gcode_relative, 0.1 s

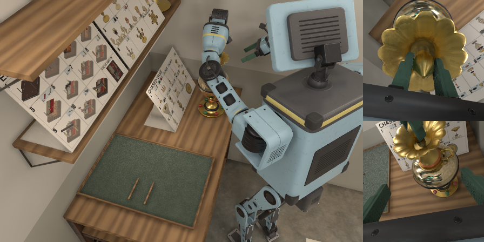R 459 -74 409, 50 61 -61, 67 -72 -17, 110. L 559 30 384, 0 1 -100, 25 97 1, 30. Base. Camera -439 818 1274, 58 -34 -74, -51 -86 -1

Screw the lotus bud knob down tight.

T2 G91 G1 X0.0 Y0.0 Z0.0 A0.0 B0.0 C-0.2 S25.4
